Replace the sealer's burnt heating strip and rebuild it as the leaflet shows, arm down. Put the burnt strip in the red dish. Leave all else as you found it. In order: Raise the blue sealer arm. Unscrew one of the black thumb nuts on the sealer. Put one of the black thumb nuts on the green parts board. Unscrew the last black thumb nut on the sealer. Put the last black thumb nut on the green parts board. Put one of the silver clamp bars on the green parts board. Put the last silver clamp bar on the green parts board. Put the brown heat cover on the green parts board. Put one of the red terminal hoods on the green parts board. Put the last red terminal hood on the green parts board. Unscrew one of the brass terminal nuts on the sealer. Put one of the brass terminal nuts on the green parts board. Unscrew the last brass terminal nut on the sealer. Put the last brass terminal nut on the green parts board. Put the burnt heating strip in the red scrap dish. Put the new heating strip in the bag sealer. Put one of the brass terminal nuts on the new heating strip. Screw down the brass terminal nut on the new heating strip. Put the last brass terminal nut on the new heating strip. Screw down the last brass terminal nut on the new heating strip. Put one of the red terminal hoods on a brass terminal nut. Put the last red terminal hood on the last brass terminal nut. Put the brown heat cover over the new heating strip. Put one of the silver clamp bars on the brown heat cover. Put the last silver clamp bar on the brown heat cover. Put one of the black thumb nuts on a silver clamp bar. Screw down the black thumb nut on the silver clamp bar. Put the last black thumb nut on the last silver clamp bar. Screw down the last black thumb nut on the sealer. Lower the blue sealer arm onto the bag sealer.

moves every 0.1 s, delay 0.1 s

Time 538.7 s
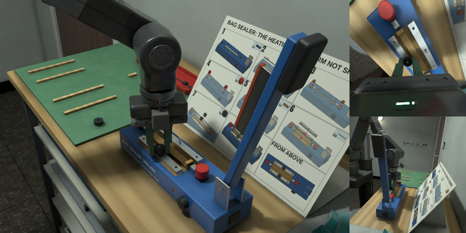C534 R493629403500600500599500514023e423508401

R499499500500512500500
R499499500500515500500
R499499500500514500500
R500499500501509500500
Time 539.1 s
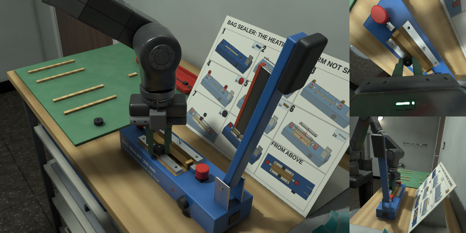C534 R493629403500600500600500497023e423509401

hold
R500499500500502500500
hold
hold
R500499500500507500500
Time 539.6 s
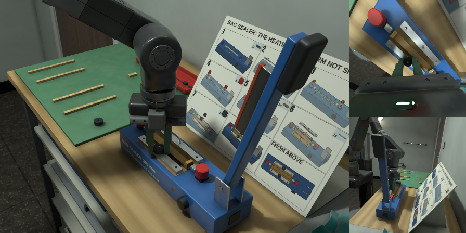C534 R493629403500600500600500494023e423509400

R500499500500512500500
R500499500500515500500
R500499500500515499500
R500499500500510499500
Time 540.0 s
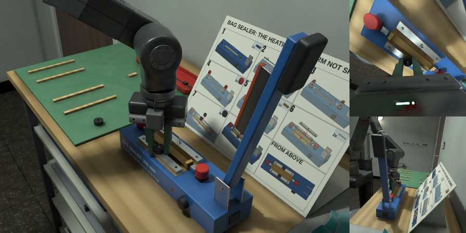C534 R493629403499600500598501478023e423509401

hold
hold
hold
R500498500
R499497500
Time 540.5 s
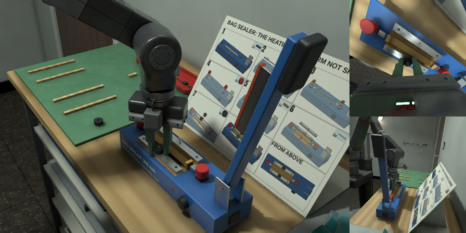C534 R493629403500600500596500473023e423509401

hold
hold
hold
R499498500500501500514
R499499500500501500511
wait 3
R499499499
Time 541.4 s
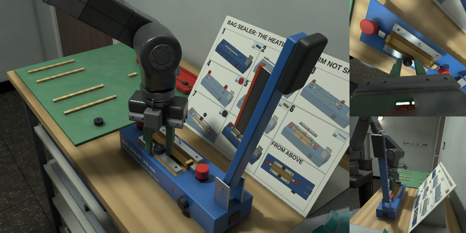C534 R493629403500600500596500472034e423508401

hold
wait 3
R499491500
R499483500500499500500
R499480500500495500500
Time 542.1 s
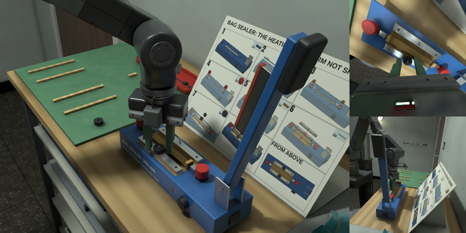C534 R493625403500600500596500473034e422507400

R498483501500490500500
R495488504501486500500
R492492507501483500500
R489495510500482500500
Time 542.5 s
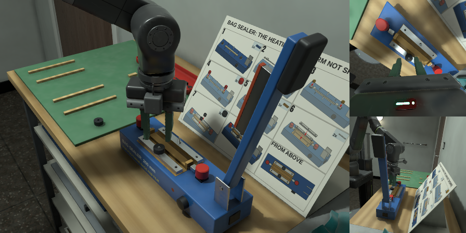C534 R491620405500600501600500492034e418504400

R488497512500482500500
R488498513500481500500
R487499512500481500500
R487499512500482500500
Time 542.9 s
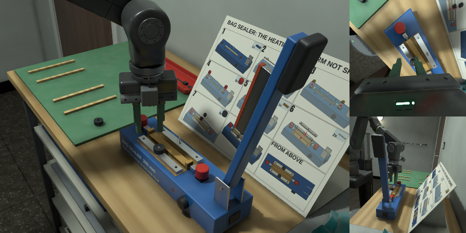C534 R486619411500600500598500520034e414502402

R487499512500482500500
R487499512500482500500
R487499512500482500500
R487499512500481500500
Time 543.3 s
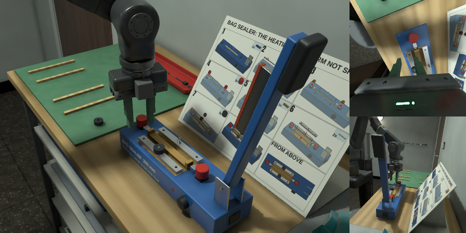C534 R481619416500600500589500545034e411501404

R487500512501481500500
R487500512501482500500
R487500512500482500500
R487499513500482500500
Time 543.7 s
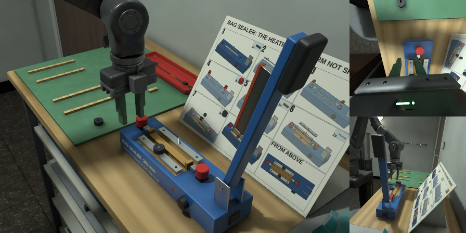C534 R476619422500600500573500568034e408499406

R487499513500482500500
R487499512500481500500
R487499512500481500500
R487499513500482500500
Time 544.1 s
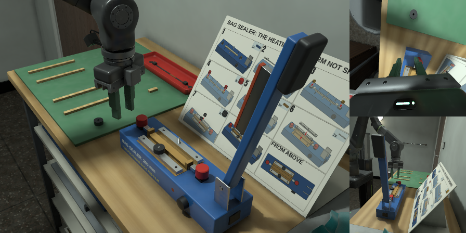C534 R471619427500600500552500586034e404498408

R487499513500482500500
R488499512501482500500
R488500512501482500500
R488500512500481500500
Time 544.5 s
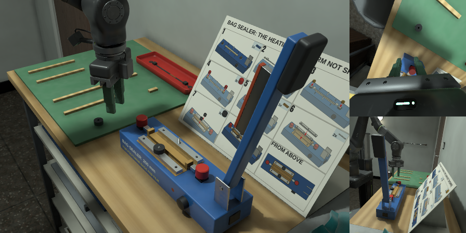C534 R466619433500600500527500596034e401497410

R487500512500481500500
R487500512500482500500
R488500512500482500500
R488499512500482500500
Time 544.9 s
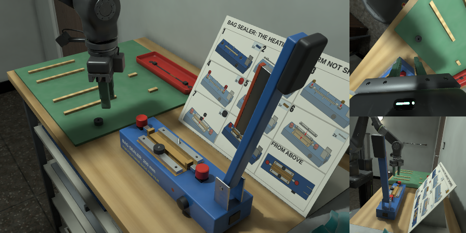C534 R460619439500600500499500600034e398497412

R487499512500482500500
R487499512500481500500
R487500512500481500500
R488502512501482500500
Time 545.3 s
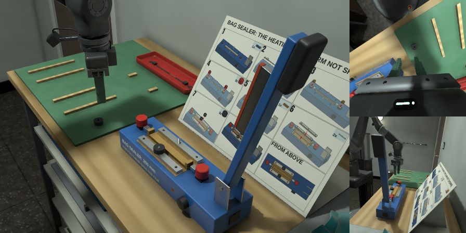C534 R455619444500600500472501596034e395496414

R489505511501483500500
R492513508500485500500
R494522504500487500500
R497529501500490500500
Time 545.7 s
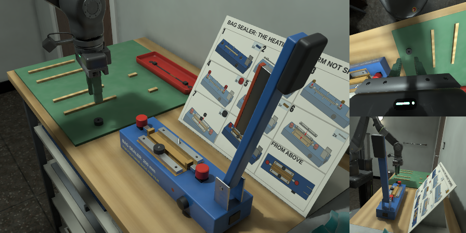C534 R452625449500600500450500587034e396498418

R499532499500493500500
R500531499500495500500
R500527499501496500500
R499521499
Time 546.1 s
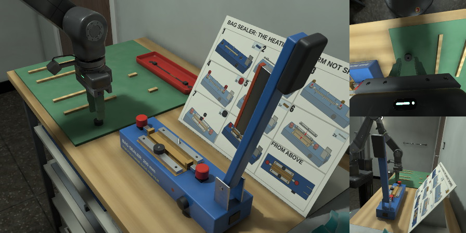C534 R452638449500600500443500582034e403504425

R499516499
R499509499500500500500
hold
hold
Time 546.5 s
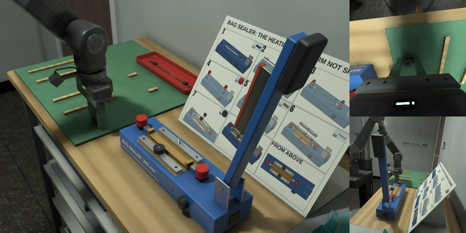C534 R451643449500600500442500582034e405506427

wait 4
R500499498
hold
hold
R500500499
hold
hold
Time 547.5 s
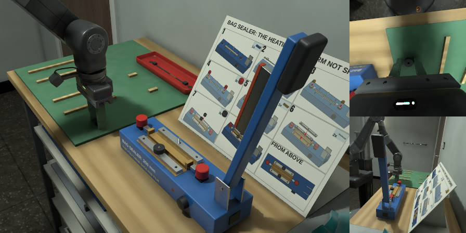C534 R452643448500600500443500582034e405506427

hold
hold
hold
R499499500
R499499501500500500466
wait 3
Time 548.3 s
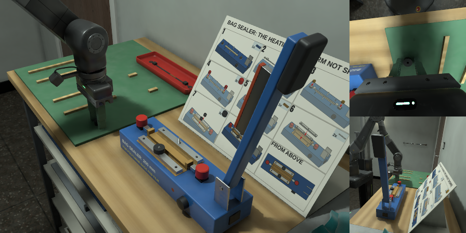C534 R451642449500600500443500582034e405506427

hold
hold
hold
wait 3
R499490499500499500500
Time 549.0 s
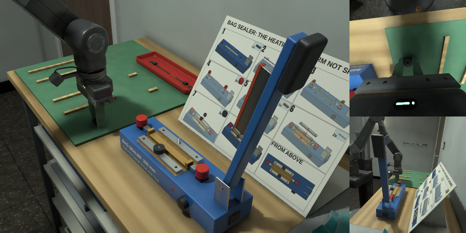C534 R451642449500600500443500582023e405506427

R499480499500498500500
R500469499500496500500
R501463498500493500500
R503461497500489500500
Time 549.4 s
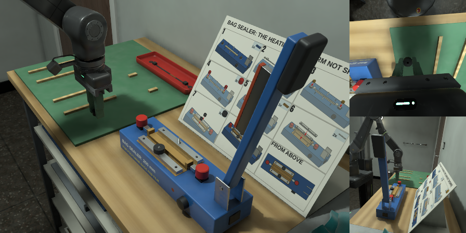C534 R451631449500600500437500578023e399500421

R506465495500485500500
R510475492500483500500
R512486490500482500500
R514494490500482500500
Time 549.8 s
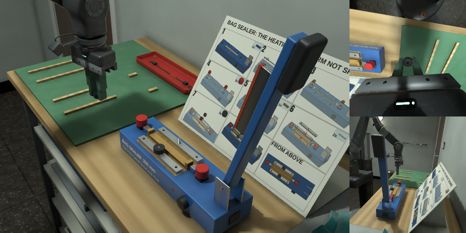C534 R455620446500600500421500561023e396497415

R514497489500482500500
R514498489500481500500
R514499489500481499500
R514500489500482499500
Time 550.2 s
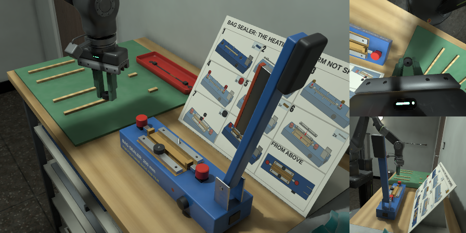C534 R461619442500600500407500536023e399498414

R514500489500482500500
R514499490500481500500
R514499490500481500500
R514500490500482499500
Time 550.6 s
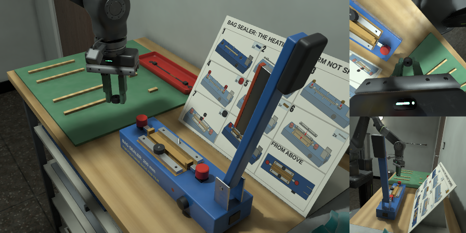C534 R468619438500600500400500509023e403499413

R514500489500482499500
R514499489500481500500
R514499489500481500500
R514500489500482500500
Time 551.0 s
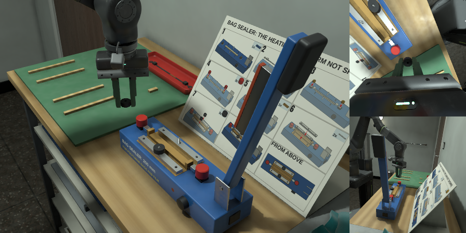C534 R474619433500600501402500481023e406500411

R513500489499482499500
R514499489500482499500
R514499489500481500500
R514499489500481500500
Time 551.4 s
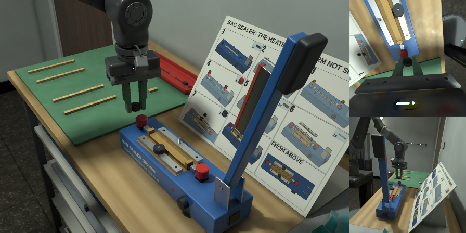C534 R480619429500600500411500455023e410502410

R514500490500482500500
R514500489500482500500
R514500489500481500500
R514499489500481499500
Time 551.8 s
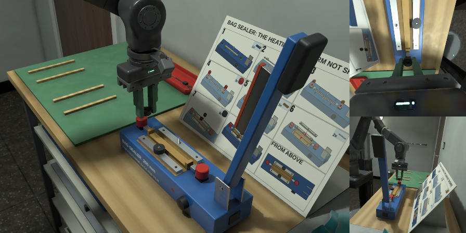C534 R486619424500600500426500432023e414504408

R514499489500482499500
R513499489500482500500
R513499489500482500500
R514499489500481500500
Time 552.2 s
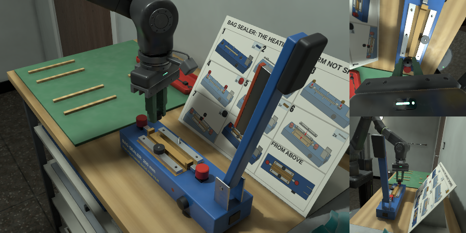C534 R492619420500600500448500415023e418506407

R514499490500481499500
R514500489500482499500
R513500489500482500500
R513500490500482500500
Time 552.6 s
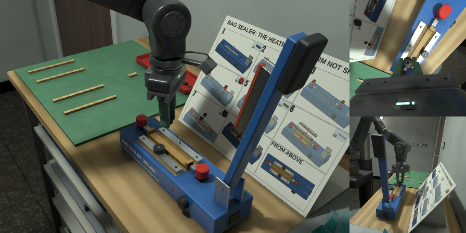C534 R499619415500600500473500404023e422509405

R513500490500482500500
R511501492500484500500
R507503494500487500500
R504505496500490499500
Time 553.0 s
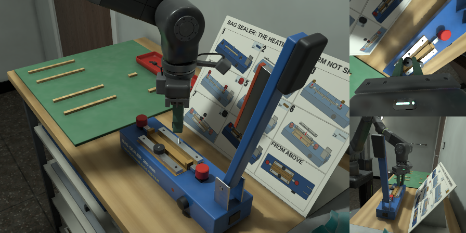C534 R504620412500600500497500400023e426511404

R501506498500493499500
R499507499500495500500
R499507500
R499506499
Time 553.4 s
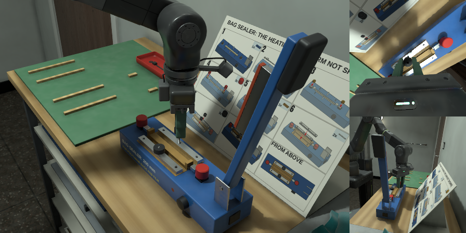C534 R504623412500600500505500400023e427513404

R499505499
R499503499
hold
hold
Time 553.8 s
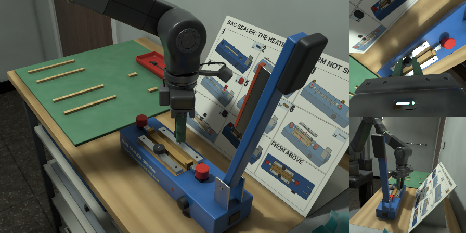C534 R504625411500600500504500400023e428513404

hold
hold
hold
R499499501
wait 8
R498499498
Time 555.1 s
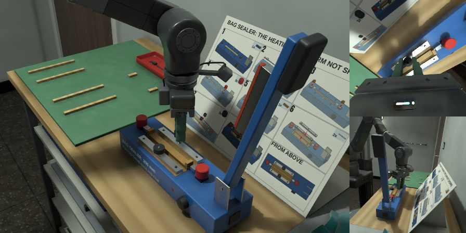C534 R504625412500600500504500400023e428513404

R498499498500499500500
R498499498
hold
hold
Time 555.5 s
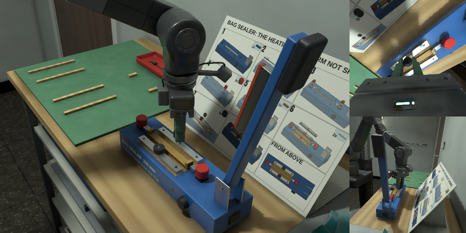C534 R504625411500600500505500400023e427513404

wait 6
R500501500
hold
R499501500
R499501499
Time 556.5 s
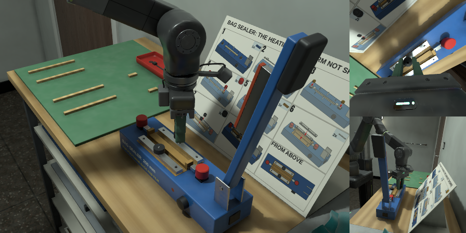C534 R504625411500600500505500400023e428513404

R499502499
hold
hold
R499500500
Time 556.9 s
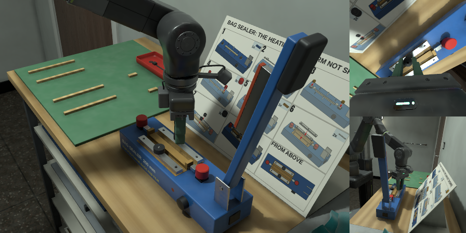C534 R504626411500600500505500400023e428513404

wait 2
R500500500
R500501500
R499502499
R499503499
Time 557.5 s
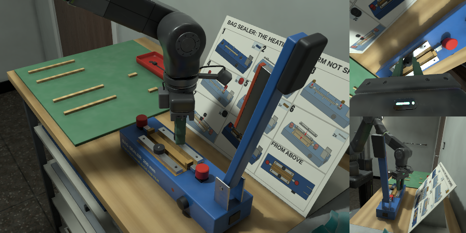C534 R504627411500600500505500400023e429514404

R499503499
R499502500
hold
hold
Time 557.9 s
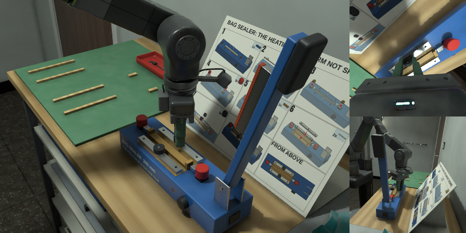C534 R504628411500600500505500400023e429514405

R499500500
R499501500
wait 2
R499501499500510500500
R499501499500522500500
R499501499500535500500
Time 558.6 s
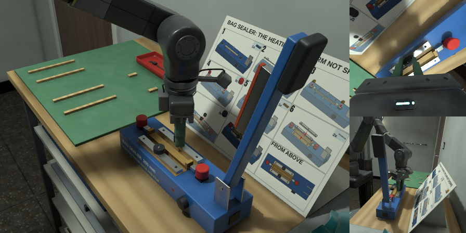C534 R504628411500600500495500400023e429514405

R499501499500546500500
R499501499500552500500
R499501500500553500500
R499501500500553500500
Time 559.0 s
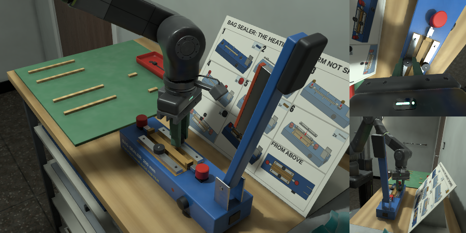C534 R504628411500600500434500425023e429514405

R499501500500552500500
R499501500500552500500
R499501500500553500500
R499501500500553500500
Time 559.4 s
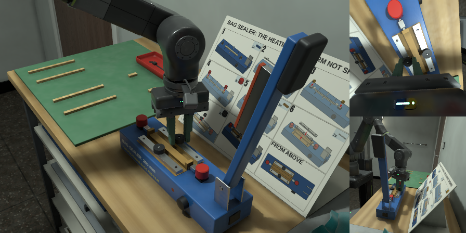C534 R504628411500600500400500491023e429514405

R499501500500553500500
R499501500500553500500
R499501500500553500500
R500501500500553500500
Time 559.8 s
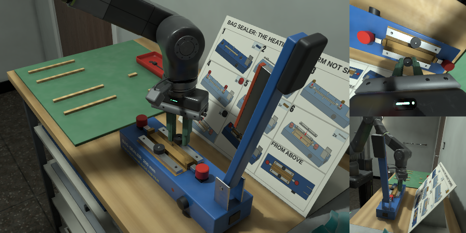C534 R503628411500600500423500564023e429514405

R500501500500553500500
R500501500500553500500
R500501500500552500500
R500501500500552500500
